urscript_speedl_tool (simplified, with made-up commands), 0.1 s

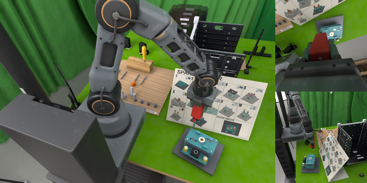R 210 567 467, 10 99 14, 82 0 -57, 42. Base. Camera 851, -5 71 70, 100 7 0

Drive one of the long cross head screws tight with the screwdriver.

speedl(in_tool([-0.002, 0.000, 0.010, 0.00, 0.00, 0.00]), a=5)
rq_move(168)
set_base([0.000, 0.000, 0.00])
